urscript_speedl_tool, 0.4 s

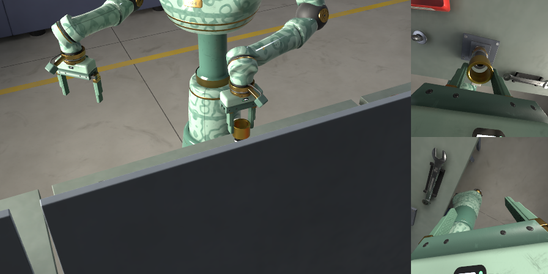R -403 836 1291, 0 100 0, -92 0 38, 110. L 71 881 1166, -1 100 0, -93 -1 -37, 51. Base. Camera 1927, -2 62 79, 100 4 0

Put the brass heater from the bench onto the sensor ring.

speedl(in_tool([0.000, 0.000, 0.000, 0.00, 0.00, 0.00]), a=5) # right
rq_move(0) # right
speedl(in_tool([-0.005, 0.000, 0.032, 0.00, 0.00, 0.00]), a=5) # left
rq_move(162) # left
set_base([0.000, 0.000, 0.000])
